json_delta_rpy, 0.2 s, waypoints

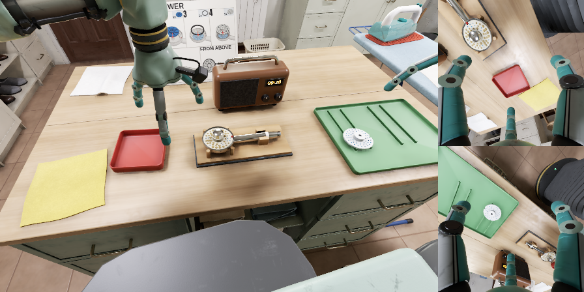R 321 -536 256, 0 0 -100, 0 100 0, 142, tips 0 -82 147, 71 41 147, -71 41 147. L 477 -8 219, 0 0 -100, -99 17 0, 142, tips 0 80 147, 70 -40 147, -70 -40 147. Base. Head -15 50. Camera 99 -23 533, 62 -17 -77, -26 -97 0

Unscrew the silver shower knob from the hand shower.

{"right": {"position": {"x": 8.8, "y": 15.0, "z": -10.2}, "rotation": {"roll": 0.0, "pitch": 0.0, "yaw": 4.1}}, "left": {"position": {"x": 4.4, "y": -11.0, "z": -8.4}, "rotation": {"roll": 0.1, "pitch": 0.1, "yaw": -0.5}, "grip": 0.86, "thumb": {"thumb_x": 0.0, "thumb_y": -11.6, "thumb_z": 0.0}, "index": {"index_x": -10.5, "index_y": 6.3, "index_z": 0.0}, "middle": {"middle_x": 10.5, "middle_y": 6.3, "middle_z": 0.0}}, "head": {"pan": 0.1, "tilt": 0.0}}
